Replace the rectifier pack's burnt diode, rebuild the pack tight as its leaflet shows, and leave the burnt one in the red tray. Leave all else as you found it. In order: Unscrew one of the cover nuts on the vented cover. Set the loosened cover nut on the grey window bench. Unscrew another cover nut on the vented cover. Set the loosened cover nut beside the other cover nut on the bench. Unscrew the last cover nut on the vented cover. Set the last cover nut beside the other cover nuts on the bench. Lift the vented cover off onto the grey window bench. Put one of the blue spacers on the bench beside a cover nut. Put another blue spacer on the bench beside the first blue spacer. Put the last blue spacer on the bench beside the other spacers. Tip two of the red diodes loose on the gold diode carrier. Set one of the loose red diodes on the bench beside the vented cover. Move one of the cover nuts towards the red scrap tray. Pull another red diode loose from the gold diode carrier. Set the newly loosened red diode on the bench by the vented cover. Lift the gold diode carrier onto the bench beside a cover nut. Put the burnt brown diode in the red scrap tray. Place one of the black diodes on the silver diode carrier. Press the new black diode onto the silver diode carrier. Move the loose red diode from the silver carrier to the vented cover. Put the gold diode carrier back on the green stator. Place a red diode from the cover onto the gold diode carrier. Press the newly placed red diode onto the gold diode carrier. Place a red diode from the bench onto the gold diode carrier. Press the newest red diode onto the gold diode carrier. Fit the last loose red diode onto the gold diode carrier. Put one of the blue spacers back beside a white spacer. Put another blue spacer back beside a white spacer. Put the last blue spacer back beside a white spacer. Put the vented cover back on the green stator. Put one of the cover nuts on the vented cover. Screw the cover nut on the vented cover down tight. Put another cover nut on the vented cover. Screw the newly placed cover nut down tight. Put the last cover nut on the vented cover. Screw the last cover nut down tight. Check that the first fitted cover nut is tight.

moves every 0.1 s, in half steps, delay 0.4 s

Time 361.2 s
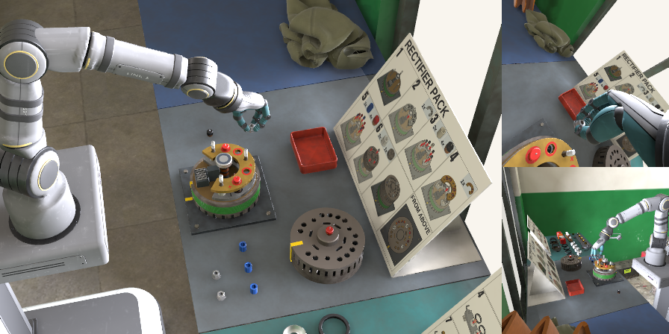C549 R492779516499600501591500542005t512531603i520549605m505549605e395707493

R520548594502484500500e529552569
R516564581502486498500e527556564
R513582567502488498500e526556556
R509594551502490498500e523560552
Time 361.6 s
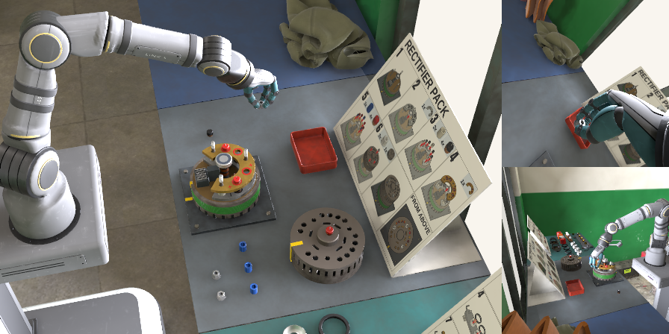C549 R498782539499600501586500550005t512531603i520549605m505549605e403716511

R505602532e519560548
R503602514500496500500e514558543
R502578502
R502548498t501507498i499496499m500494497e506528518
